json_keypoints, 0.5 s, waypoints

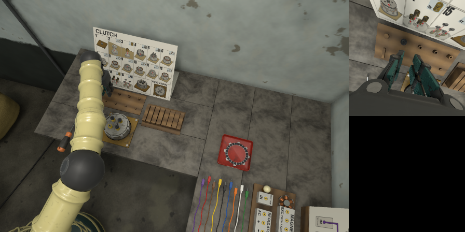R 925 -31 92, -1 0 -100, 17 -98 0, 25. Base. Camera 543 -580 1071, 37 17 -91, 41 -91 0
{"arm": {"points": [926.1, -30.5, 212.1, 920.8, -9.0, 92.1, 928.5, -52.9, 92.2]}, "base": [0.0, 0.0, 0.000]}

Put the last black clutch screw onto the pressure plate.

{"arm": {"points": [955.0, -4.1, 162.0, 951.1, 17.5, 42.0, 958.8, -26.5, 42.1]}, "base": [0.1, 0.0, 0.000]}
